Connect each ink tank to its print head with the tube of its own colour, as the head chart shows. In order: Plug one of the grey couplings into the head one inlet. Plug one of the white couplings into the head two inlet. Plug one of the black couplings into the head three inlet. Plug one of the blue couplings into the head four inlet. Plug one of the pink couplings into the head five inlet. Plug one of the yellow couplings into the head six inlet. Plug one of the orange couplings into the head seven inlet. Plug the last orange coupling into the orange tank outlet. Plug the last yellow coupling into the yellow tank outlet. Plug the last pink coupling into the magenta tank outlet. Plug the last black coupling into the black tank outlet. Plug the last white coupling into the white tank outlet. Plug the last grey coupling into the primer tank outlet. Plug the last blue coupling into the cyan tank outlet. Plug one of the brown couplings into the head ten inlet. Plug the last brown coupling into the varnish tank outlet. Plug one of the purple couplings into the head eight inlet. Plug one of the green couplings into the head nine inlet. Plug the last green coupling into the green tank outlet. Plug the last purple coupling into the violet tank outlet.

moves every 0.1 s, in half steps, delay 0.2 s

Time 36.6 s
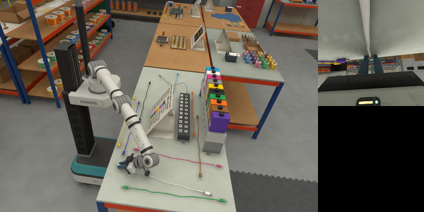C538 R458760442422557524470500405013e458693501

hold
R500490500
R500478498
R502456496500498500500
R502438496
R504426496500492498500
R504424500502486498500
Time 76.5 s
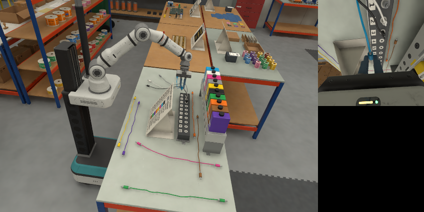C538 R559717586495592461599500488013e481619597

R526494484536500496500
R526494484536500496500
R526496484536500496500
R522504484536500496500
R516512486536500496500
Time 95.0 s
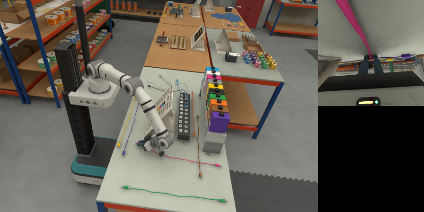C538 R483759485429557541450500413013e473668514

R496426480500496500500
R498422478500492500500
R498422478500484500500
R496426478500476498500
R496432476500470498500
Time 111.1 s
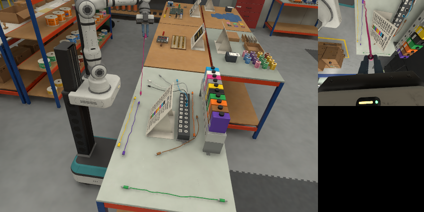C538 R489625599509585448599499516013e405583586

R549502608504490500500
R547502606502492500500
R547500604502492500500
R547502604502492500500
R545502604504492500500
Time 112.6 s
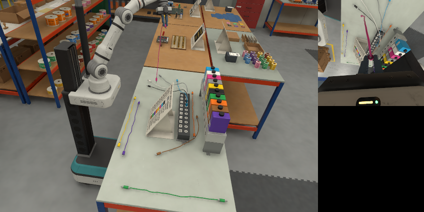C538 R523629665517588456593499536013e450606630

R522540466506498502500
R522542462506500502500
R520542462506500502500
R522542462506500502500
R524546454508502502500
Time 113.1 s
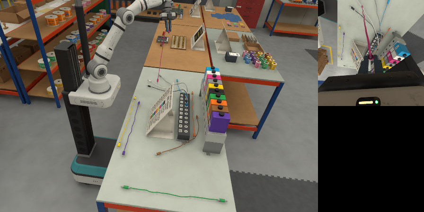C538 R530640659516591461593500536013e450603623

R528552444512502504500
R532558432514504504500
R531560424516506504500
R531562422516506506500
R533562422516506506500
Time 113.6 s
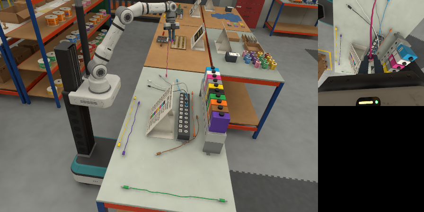C538 R537654643512594469594499534013e451599612

R533564420516506504500
R535564420516506504500
R533562422516506506500
R535562422516504506500
R537562422516504504500
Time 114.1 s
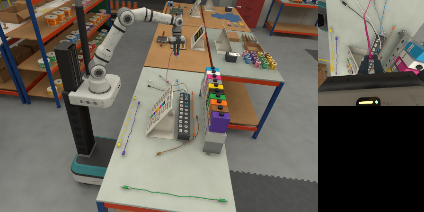C538 R545670624507598482596499529013e455599603

R537562420518506504500
R533562422520510504500
R529562424520512504500
R526560428522514502500
R526558434526516502500
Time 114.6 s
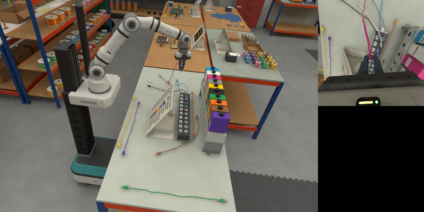C538 R555689600501600501598499521013e467605590

R526556434530518502500
R528558434530518502500
R526558432528518502500
R524556434528520502500
R524554434530520502500
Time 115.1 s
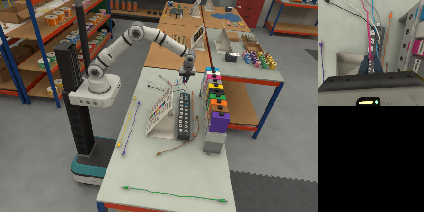C538 R562705582501596526600498506013e477615575

R524558436530518500500
R518568446526514500500
R512578458524510500500
R506588474518506500500
R500590486512502500500
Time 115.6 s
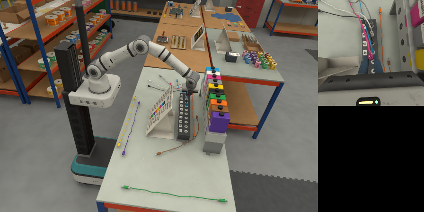C538 R568722566506586550599499489013e486631559

R498570496506500498500
R498544500
R498520500
hold
hold
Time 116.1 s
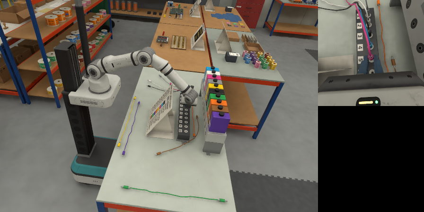C538 R568740563507582557599499488013e490641555

hold
hold
hold
hold
hold
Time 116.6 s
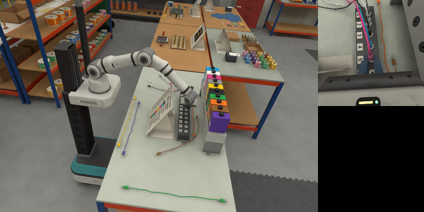C538 R568740563507582557599499488013e490641555

hold
R500500500
hold
hold
hold
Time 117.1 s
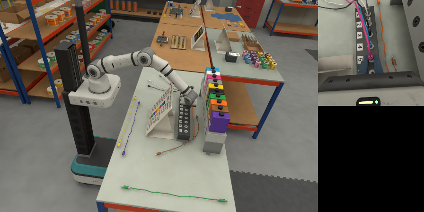C538 R568740563507582557599499488013e490641555

hold
R500502500
R500506500
R500506500
R500506500
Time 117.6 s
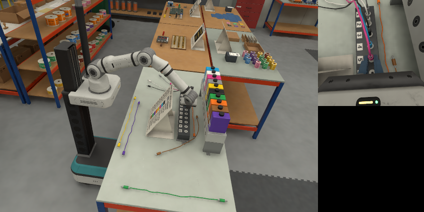C538 R568741563507582557599499488013e490642555

R500506500
hold
R500504500
R500506500
R500506500
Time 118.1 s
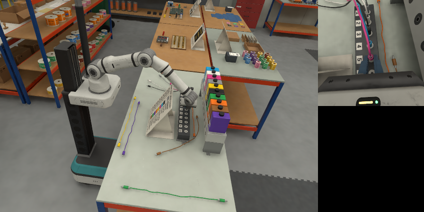C538 R568742563508582557599499488013e491643555

R500504500
R500504500
R498506500
R502508500
R502508500
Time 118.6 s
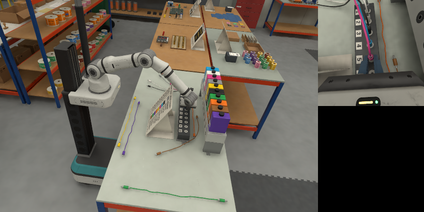C538 R568744563507582557599499488013e491644555

R500508500
R500508500
R500508500
R500510500
R500512500
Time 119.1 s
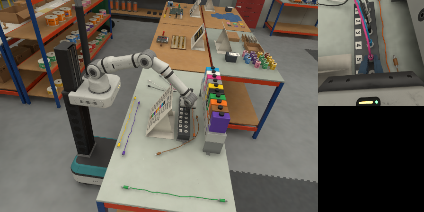C538 R568745563508582557599499488013e492645555

R500512500
R502514500
R502516500
hold
hold
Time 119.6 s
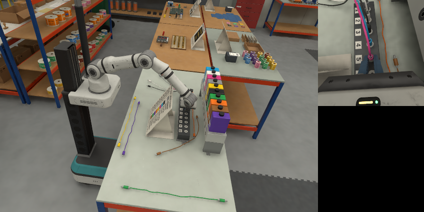C538 R568746563507582557599499488013e492645555

hold
R502504500
R502502500
R502498500
R502496500
hold
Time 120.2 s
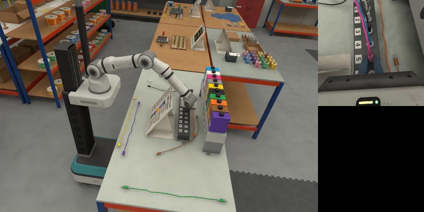C538 R568746563507582557599500488013e492645555

hold
R500500500500500500500
hold
hold
hold
R500500500500500500515
R500500500500500500514
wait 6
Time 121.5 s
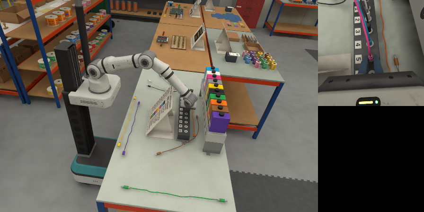C538 R568746563507582557599500488021e492645555

hold
hold
R500488498
R500474496
R498454490
R496438488
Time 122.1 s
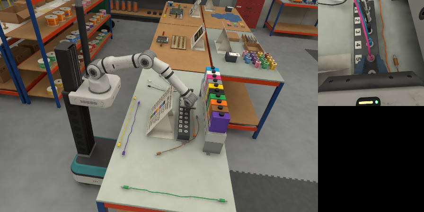C538 R568744563507582557599500488027e491644555

R496422486496502500500
R496414486492500500500
R496410488488500500500
R496410490486500502500
R496410488484500502500
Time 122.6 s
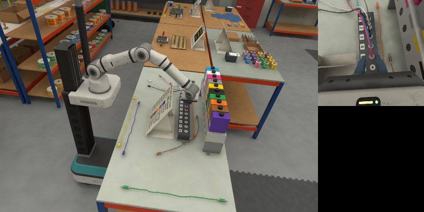C538 R568726559507584553599499488027e487635556

R494412484484500502500
R486418478484500502500
R476428470482498502500
R464438458478498502500
R454446450478500504500
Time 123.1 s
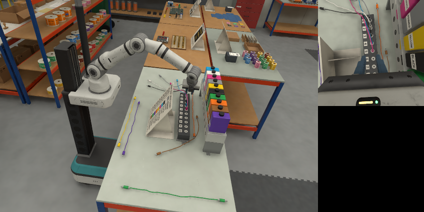C538 R564701554506592538599499488027e477619560

R446446446476500504500
R442446442476500502500
R442446442476500502500
R444450440476500504500
R446454442476500504500
